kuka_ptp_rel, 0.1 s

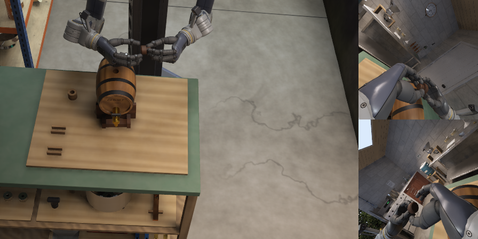R joints 82 15 -54 117 91 -73 36, 427 -156 287, 8 100 -3, 100 -8 1, 52, tips 15 14 124, 23 80 125, 6 80 125, -10 40 66, -22 39 60. L joints -44 11 22 115 47 -48 49, 430 -110 289, -4 -100 0, -100 4 0, 11, tips 15 -33 124, 24 -59 125, 5 -60 125, -10 -43 56, -22 -42 51. Torso joints 564. Base. Camera 1606 -399 1543, -56 20 -80, 22 97 9

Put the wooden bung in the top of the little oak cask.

R: PTP_REL {A1 -0.20, A2 -0.42, A3 -0.22, A4 0.29, A5 -0.54, A6 0.20, A7 0.10}
R: GRIP(52.0)
L: GRIP(0.0)
